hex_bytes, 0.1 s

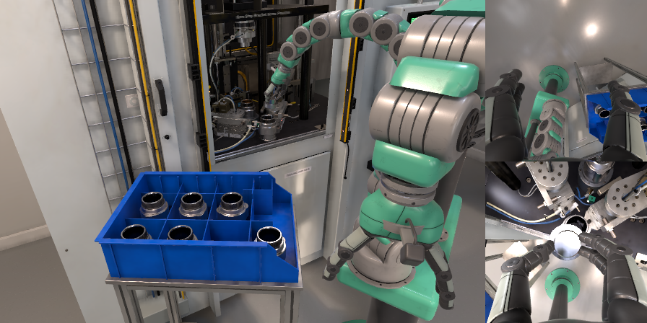R 108 456 1414, -32 90 29, 69 0 73, 33, tips 0 -24 145, 12 26 146, -12 25 145. L 183 375 332, 0 100 0, -96 0 28, 126, tips 0 75 145, 12 -74 147, -12 -74 147. Camera 667, -2 47 88, 100 4 0

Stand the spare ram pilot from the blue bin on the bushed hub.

8F58878827F67F3825DA88008008008008008008008008008007FF800800800800000800800800800800800800800800
